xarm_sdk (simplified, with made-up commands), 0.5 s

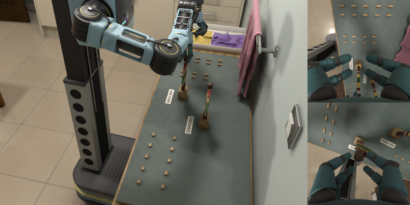R 347 67 242, 0 0 -100, 46 -89 0, 32, tips 18 -24 131, 19 24 131, -19 19 129, -19 -19 130. L 353 253 248, 0 0 -100, 100 6 0, 26, tips 19 21 109, 19 -21 109, -19 -21 109, -19 21 109. Base. Camera 527 -1064 976, -20 73 -66, 96 27 2
right.set_servo_cartesian([346.8, 67.4, 242.2, 179.8, -0.1, 27.5])
right.set_gripper_position(247)
right.move_thumb(18.1, -24.2, 130.7)
right.move_index(18.6, 24.5, 131.0)
right.move_middle(-18.6, 18.7, 129.3)
right.move_ring(-18.6, -18.6, 129.6)
left.set_servo_cartesian([352.6, 253.5, 247.5, -179.8, 0.0, 93.2])
left.set_gripper_position(200)
left.move_thumb(18.6, 21.2, 109.1)
left.move_index(18.6, -21.4, 108.8)
left.move_middle(-18.6, -21.3, 108.8)
left.move_ring(-18.6, 21.5, 108.7)
base.move(0.0, 0.0, 0.0)

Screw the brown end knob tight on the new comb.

right.set_servo_cartesian([353.6, 61.3, 241.3, 179.8, 0.1, 58.6])
right.set_gripper_position(238)
right.move_thumb(18.9, -23.7, 130.7)
right.move_index(18.6, 23.7, 130.9)
right.move_middle(-18.6, 23.9, 131.1)
right.move_ring(-18.6, -23.8, 131.3)
left.set_servo_cartesian([352.6, 253.6, 247.5, -179.8, -0.1, 93.2])
left.set_gripper_position(204)
left.move_thumb(18.6, 21.3, 109.1)
left.move_index(18.6, -21.3, 108.5)
left.move_middle(-18.6, -21.4, 108.5)
left.move_ring(-18.6, 21.0, 108.5)
base.move(-0.2, -0.1, 0.0)
